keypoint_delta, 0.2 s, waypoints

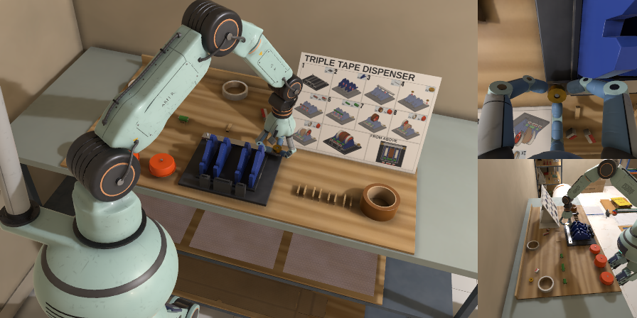R 153 993 1080, 0 100 0, -65 0 76, 33, tips 0 -25 133, 21 13 132, -21 12 133. Base. Camera 1035, 2 69 72, 100 -3 0

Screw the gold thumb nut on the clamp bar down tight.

R500500500494500507507500493t500505500i496497500m504498500 B500500500
